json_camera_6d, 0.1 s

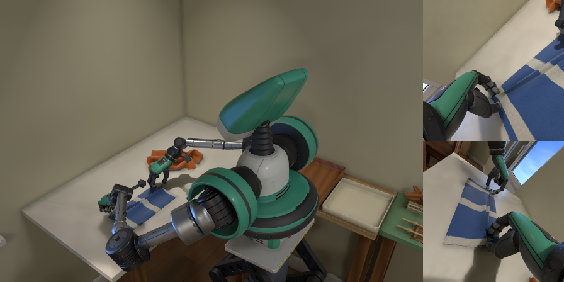R -241 205 1697, -13 89 43, -83 14 -54, 19, tips 15 30 124, 24 64 125, 6 64 126, -10 40 66, -21 39 60. L -398 300 1538, -5 83 56, 70 42 -57, 23, tips 15 -28 124, 24 -66 125, 6 -66 125, -10 -40 66, -21 -40 59. Base. Camera 1072, 0 -86 -51
{"right": {"position": [-0.241, 0.205, 1.697], "rotation": [0.545, 0.428, -0.721, -0.829, 0.142, -0.541], "gripper": 0.019, "thumb": [0.015, 0.030, 0.124], "index": [0.024, 0.064, 0.125], "middle": [0.006, 0.064, 0.126], "ring": [-0.010, 0.040, 0.066], "little": [-0.021, 0.039, 0.060]}, "left": {"position": [-0.398, 0.300, 1.538], "rotation": [0.708, -0.366, 0.604, 0.705, 0.423, -0.570], "gripper": 0.023, "thumb": [0.015, -0.028, 0.124], "index": [0.024, -0.066, 0.125], "middle": [0.006, -0.066, 0.125], "ring": [-0.010, -0.040, 0.066], "little": [-0.021, -0.040, 0.059]}, "base": [0.000, 0.000, 0.000]}

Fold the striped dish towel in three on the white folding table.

{"right": {"position": [-0.247, 0.199, 1.701], "rotation": [0.544, 0.428, -0.721, -0.829, 0.141, -0.542], "gripper": 0.019, "thumb": [0.015, 0.029, 0.124], "index": [0.024, 0.064, 0.125], "middle": [0.007, 0.064, 0.125], "ring": [-0.010, 0.040, 0.066], "little": [-0.021, 0.040, 0.059]}, "left": {"position": [-0.405, 0.296, 1.542], "rotation": [0.708, -0.365, 0.604, 0.705, 0.420, -0.572], "gripper": 0.023, "thumb": [0.015, -0.028, 0.124], "index": [0.024, -0.066, 0.126], "middle": [0.006, -0.066, 0.125], "ring": [-0.010, -0.040, 0.066], "little": [-0.021, -0.040, 0.060]}, "base": [0.000, 0.000, 0.000]}
